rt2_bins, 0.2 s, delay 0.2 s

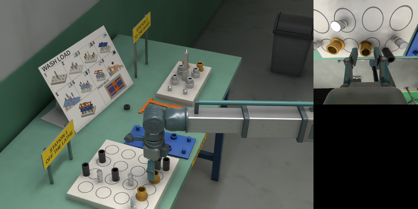R 786 204 42, 0 0 -100, -8 -100 0, 44. Base. Camera 464 1264 1138, 23 -77 -59, -96 -28 0

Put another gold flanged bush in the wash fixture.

0 128 128 128 128 128 128 137 128 128 128
